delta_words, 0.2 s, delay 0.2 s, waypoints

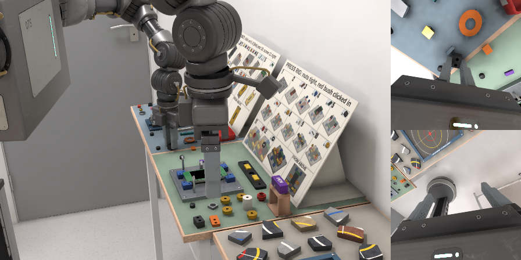R 9 356 693, 0 100 0, -2 0 -100, 110. L -110 680 1514, 0 100 0, 71 0 -70, 19. Base. Camera 699, -2 39 92, 100 5 0

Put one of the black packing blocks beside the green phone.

R left 1 L right 2 up 16 near 4 tipaway 0 close 19 B500500500
